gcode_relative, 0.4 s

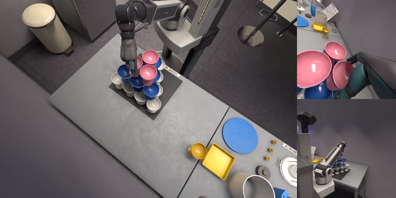R 501 265 302, -4 2 -100, 48 88 0, 93, tips 15 -7 122, 24 104 119, 6 102 123, -8 29 68, -17 30 59. Base. Camera 700 667 981, -22 -27 -94, -85 52 5

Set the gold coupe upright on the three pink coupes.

G91 G1 X-3.0 Y5.6 Z26.4
M100 (thumb) -0.1 -1.8 0.0
M100 (index) -0.2 -1.5 0.5
M100 (middle) 0.1 1.6 0.0
M100 (ring) 0.2 0.8 3.3
M100 (little) -0.4 0.4 4.5
